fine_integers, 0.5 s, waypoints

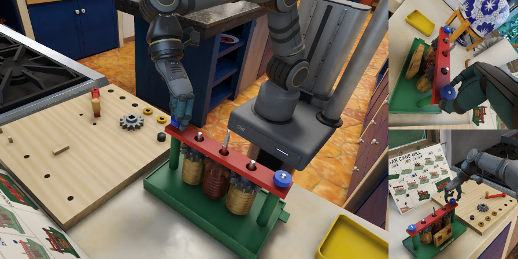R 526 -18 166, 0 0 -100, 41 91 0, 21, tips 13 16 104, 13 63 106, 5 36 62. Base. Camera 846 267 471, -63 -48 -61, -67 74 11
52635,-1752,16615,-6581,-30716,35,2076,1295,1596,10427,1252,6261,10583,485,3605,6179,0,0,0

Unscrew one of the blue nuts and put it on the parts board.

52635,-1752,16615,-16406,-26810,53,2059,1258,1520,10395,1238,6209,10582,477,3634,6144,21,-3,0
